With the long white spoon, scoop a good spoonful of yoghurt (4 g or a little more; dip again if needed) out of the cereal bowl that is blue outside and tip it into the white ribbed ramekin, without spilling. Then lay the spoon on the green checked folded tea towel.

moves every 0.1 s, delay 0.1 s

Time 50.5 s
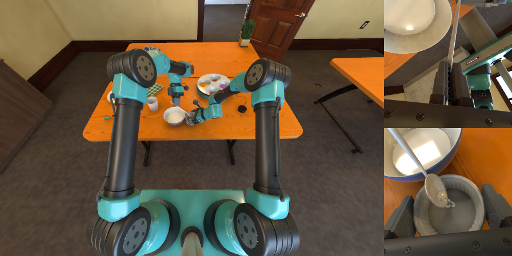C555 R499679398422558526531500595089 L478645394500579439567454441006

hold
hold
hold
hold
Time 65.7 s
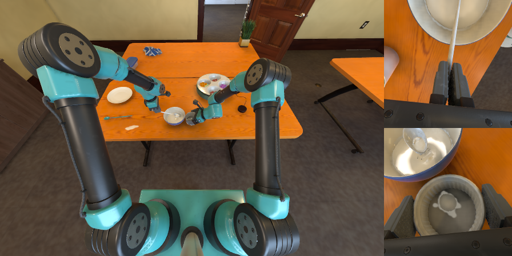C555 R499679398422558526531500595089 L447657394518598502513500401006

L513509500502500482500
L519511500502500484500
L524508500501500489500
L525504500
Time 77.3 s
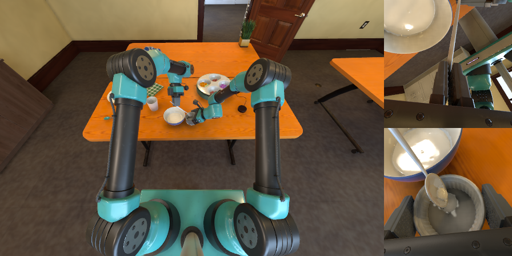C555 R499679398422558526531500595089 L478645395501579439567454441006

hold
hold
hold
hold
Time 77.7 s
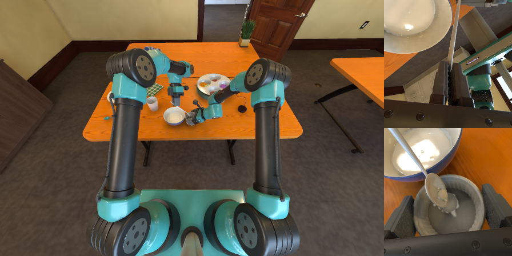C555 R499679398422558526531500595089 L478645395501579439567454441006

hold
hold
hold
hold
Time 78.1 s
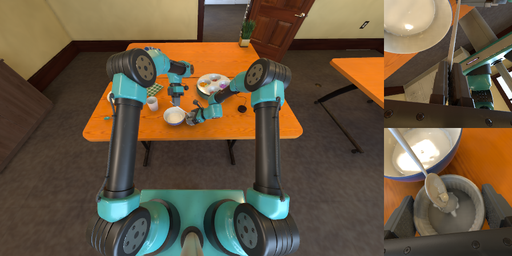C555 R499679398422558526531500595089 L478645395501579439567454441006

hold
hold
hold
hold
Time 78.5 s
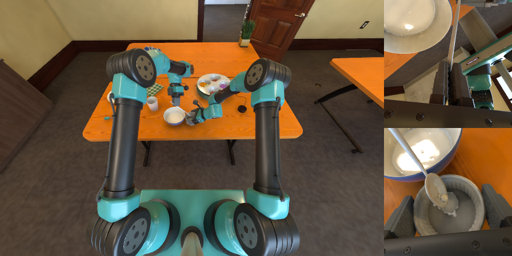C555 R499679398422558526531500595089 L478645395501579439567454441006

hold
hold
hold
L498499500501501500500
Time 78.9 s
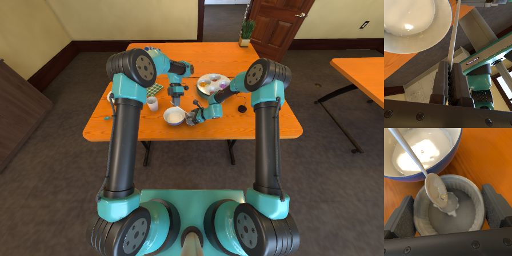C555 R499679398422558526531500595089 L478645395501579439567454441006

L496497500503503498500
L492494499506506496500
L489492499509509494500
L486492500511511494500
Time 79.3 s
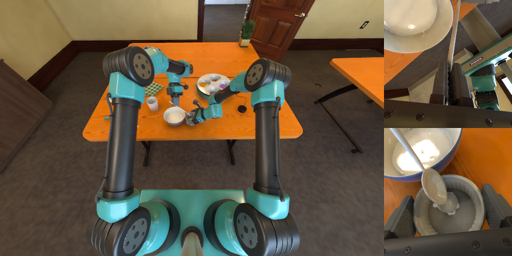C555 R499679398422558526531500595089 L476644394500582443562455436006

L483494501512512494500
L480498501513512495500
L477501500514512495500
L476503500514511496500
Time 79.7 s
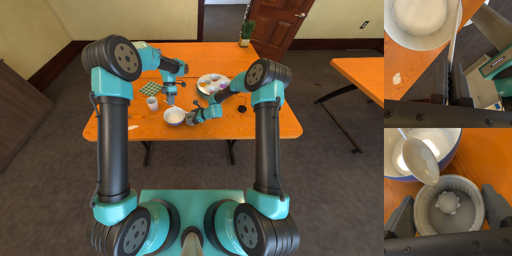C555 R499679398422558526531500595089 L469642395499591458546463419006

L476505501515511497500
L476508501514511497500
L476510501513511497500
L478516500513509497500
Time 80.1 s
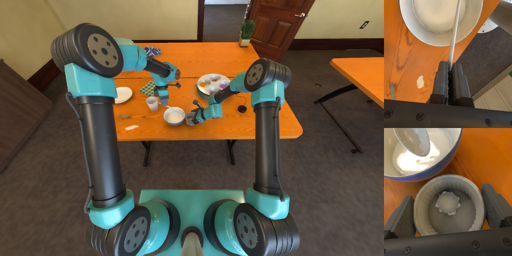C555 R499679398422558526531500595089 L458644395499598478530480407006

L480521499511507498500
L482524498509507498500
L485525498508506498500
L491522498506503498500
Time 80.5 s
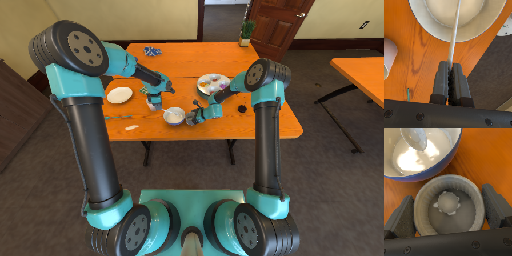C555 R499679398422558526531500595089 L449652395501600494517494402006

L497518499504501498500
L501515500502501498500
L503513501
L503508501
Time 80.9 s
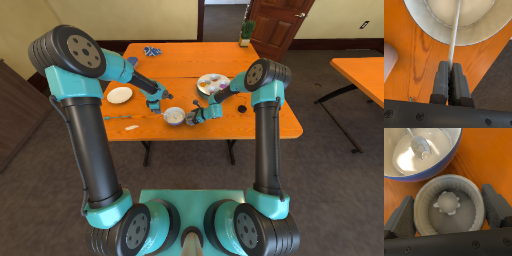C555 R499679398422558526531500595089 L447661394504600501513500401006

L502505500
L501502500500500499500
L500501500
hold
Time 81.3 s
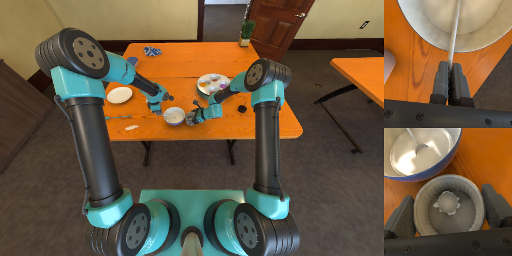C555 R499679398422558526531500595089 L448663395505600501513500401006

hold
hold
hold
hold
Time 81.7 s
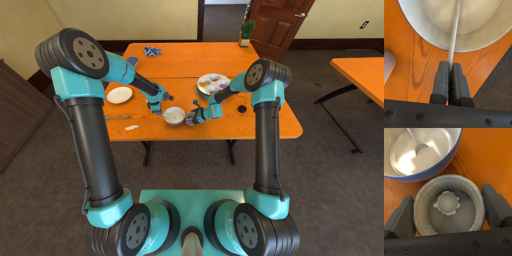C555 R499679398422558526531500595089 L448663395505600501513500401006

hold
L500488500
L500476500500500499500
L497474499501500492500
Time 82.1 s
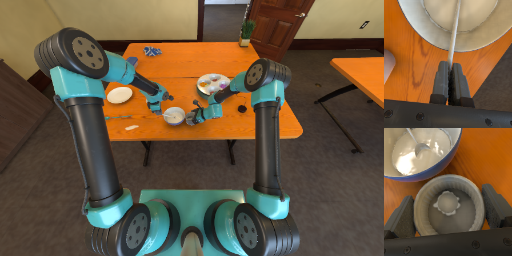C555 R499679398422558526531500595089 L448662395505600501513500401006

L493481499502500485500
L491487499502500481500
L493494499502500480500
L495502500503500480500
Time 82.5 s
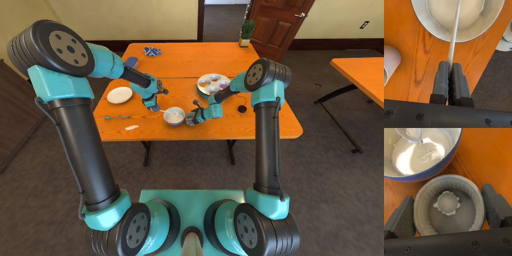C555 R499679398422558526531500595089 L446653394523597503513500401006

L497509500502500482500
L498508500501500489500
hold
L500500500500500499500
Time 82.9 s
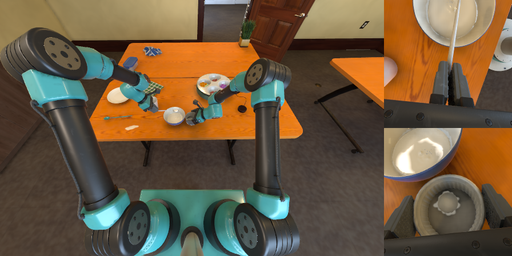C555 R499679398422558526532500595089 L444655394545589506513500401006

hold
hold
L500500500
hold
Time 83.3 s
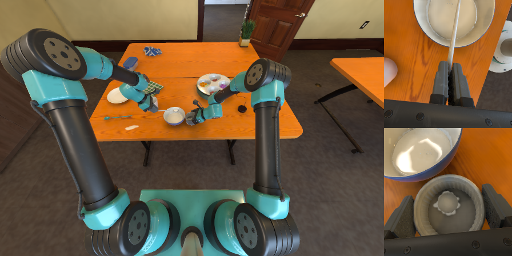C555 R499679398422558526531500595089 L444655394546588506513500401006

hold
hold
hold
hold
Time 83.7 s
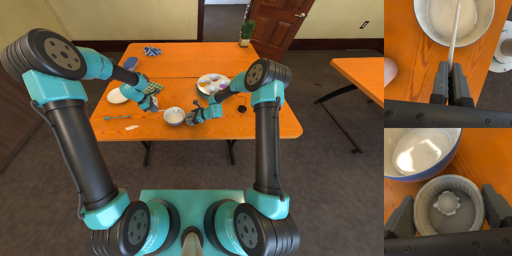C555 R499679398422558526531500595089 L444655394546588506513500401006

hold
L503501500
L507502500
L514503500500500501500
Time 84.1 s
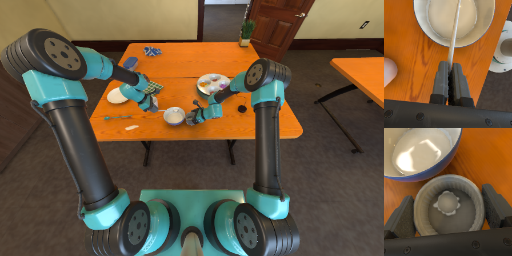C555 R499679398422558526531500595089 L444655394546588506513500401006

L520504500500500502500
L524504500500500502500
L524504500500500502500
L524505500
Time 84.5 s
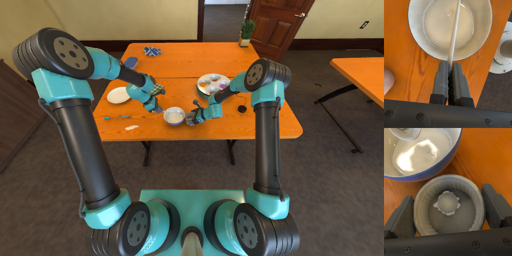C555 R499679398422558526531500595089 L452657394544589506513500401006

L524505500499499502500
L519501500495498504500
L515497499492497505500
L510495498488496506500
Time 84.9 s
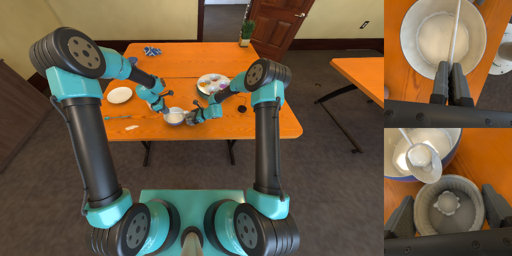C555 R499679398422558526531500595089 L462658394541591504515497401006

L508493498485495508500
L507492499484495509500
L507491500483495509500
L507492500483495508500
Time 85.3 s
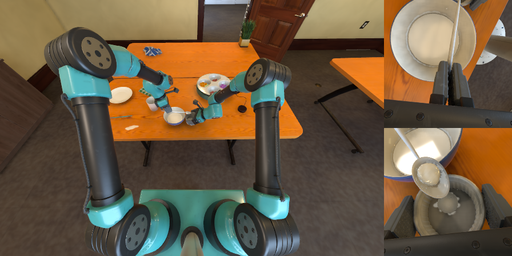C555 R499679398422558526531500595089 L466655393531594487523479405006

L509492501483494508500
L508492501484494509500
L508492501485494509500
L508492500486492510500
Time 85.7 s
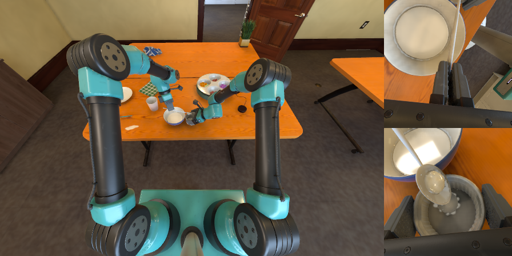C555 R499679398422558526532500595089 L469652393521592466535461415006

L508492500487491510500
L509492500487491510500
L509492500487491511500
L509493500488491511500
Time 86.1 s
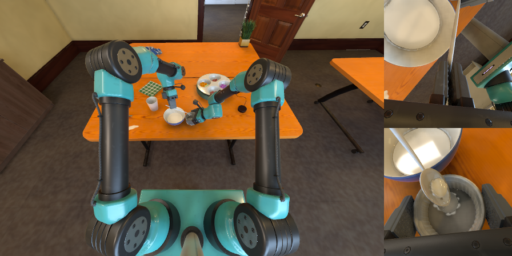C555 R499679398422558526531500595089 L473648394513586450552451430006

L509493501488490511500
L510494502488491510500
L509495503489492509500
L507496502492494507500
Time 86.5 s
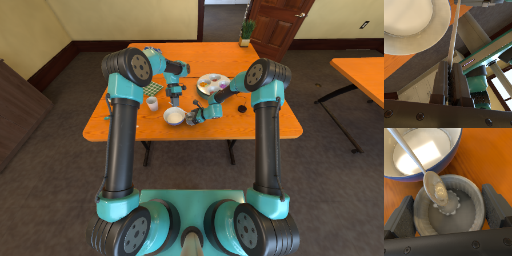C555 R499679398422558526531500595089 L477645394508577437569450447006

L504498501495496504500
L502499501498498502500
L501500500499499501500
L500500500
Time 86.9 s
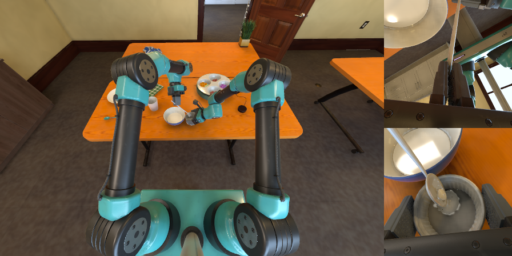C555 R499679398422558526531500595089 L479644395507572431576451456006

hold
hold
hold
hold
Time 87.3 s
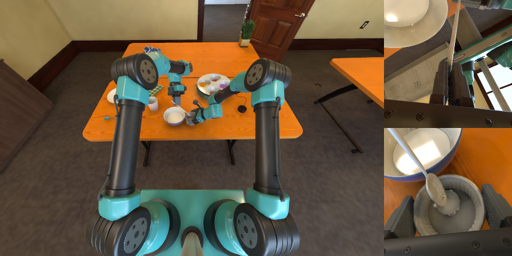C555 R499679398422558526531500595089 L479644395507572431576451457006

hold
hold
hold
hold
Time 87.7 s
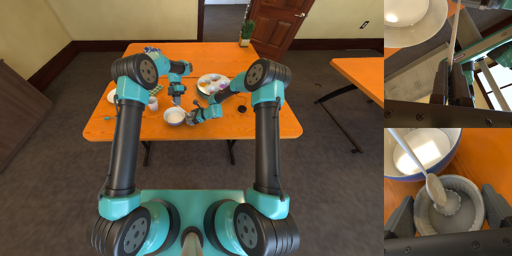C555 R499679398422558526531500595089 L479644395507572431576451457006

hold
L498499500502502499500
L496497499504504498500
L492494499507508495500
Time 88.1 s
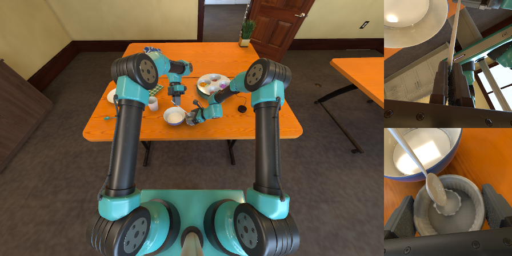C555 R499679398422558526531500595089 L479644395506573432575451455006

L488492500510511493500
L485492500512512493500
L483494500513513493500
L480498500513513494500
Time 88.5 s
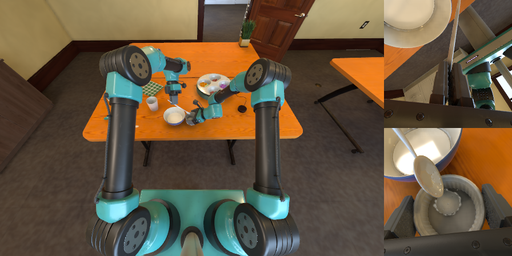C555 R499679398422558526531500595089 L474641394504581441563453439006

L478502500514513496500
L477504500515513497500
L477505501515513497500
L477506501515512496500
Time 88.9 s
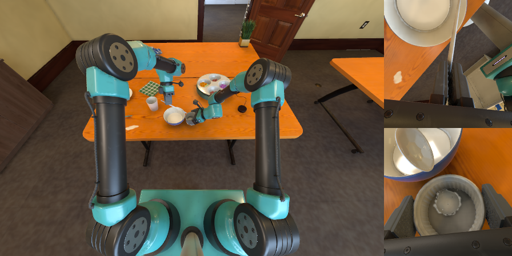C555 R499679398422558526531500595089 L465641394500591459546463419006

L477508501515512496500
L477513500515512497500
L478520499515511497500
L479526498514510497500
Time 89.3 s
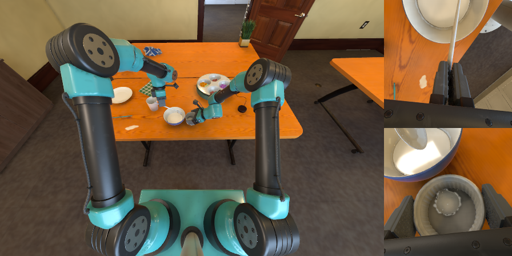C555 R499679398422558526531500595089 L455645395499598480528481406006

L481527498513509497500
L488525499510506498500
L495521500506503498500
L500518500503502498500
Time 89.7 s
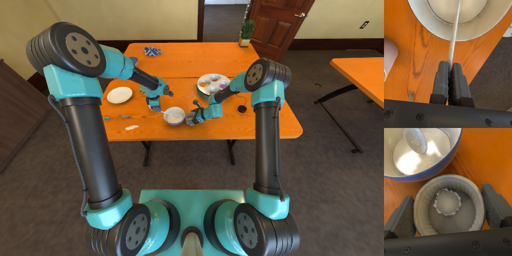C555 R499679398422558526531500595089 L447656395502600498515498401006

L502514500
L503510500500500499500
L502506500
hold
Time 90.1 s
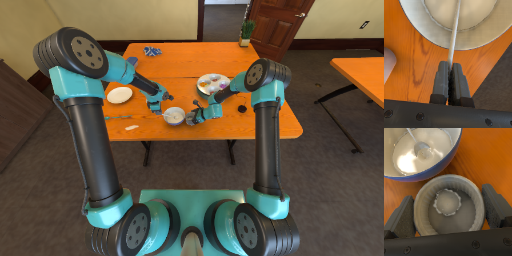C555 R499679398422558526531500595089 L448663395504600501513500401006

hold
hold
hold
hold
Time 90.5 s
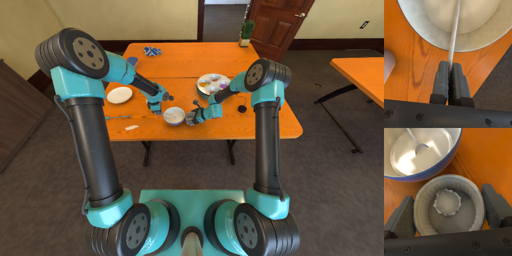C555 R499679398422558526531500595089 L448663395504600501513500401006

hold
hold
hold
L500488500
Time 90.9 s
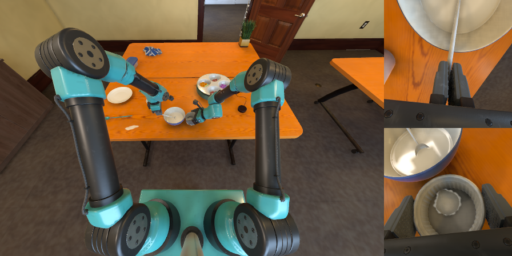C555 R499679398422558526531500595089 L448663395504600501513500401006

L500477500500500498500
L497475500501500492500
L493480500502500485500
L491487499503499481500
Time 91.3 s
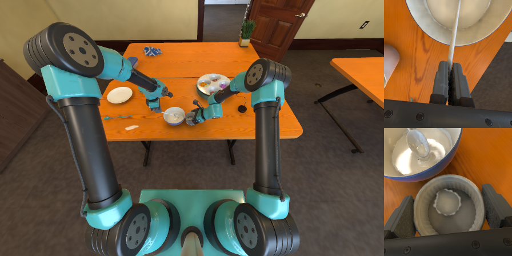C555 R499679398422558526531500595089 L448656395509600501513500401006

L493494499502499480500
L495503499502500480500
L497509500503500481500
L498507500502500488500
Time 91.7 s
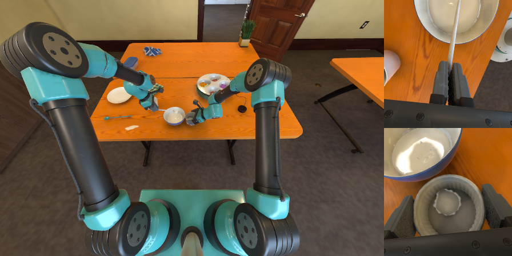C555 R499679398422558526532500595089 L444653394537593505514500401006

hold
hold
hold
hold
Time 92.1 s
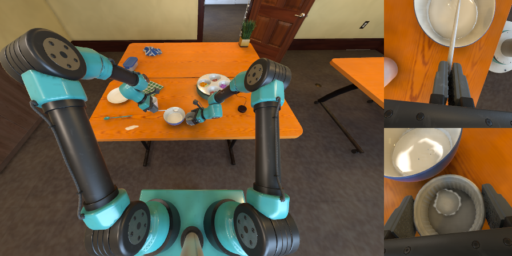C555 R499679398422558526531500595089 L444655394546588507513500401006

hold
hold
hold
hold
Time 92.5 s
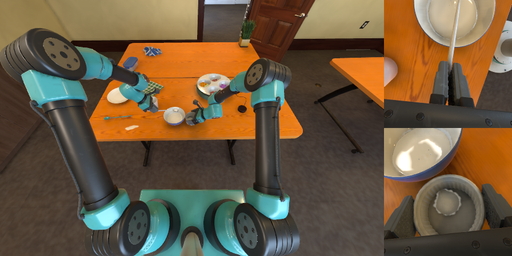C555 R499679398422558526531500595089 L444655394546588507513500401006

hold
hold
hold
hold
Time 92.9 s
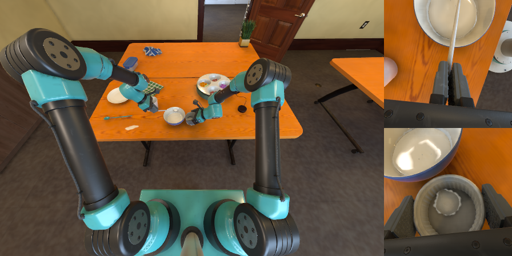C555 R499679398422558526531500595089 L444655394546588507513500401006

L503501501
L508502501
L514503500500500501500
L520504500500500502500
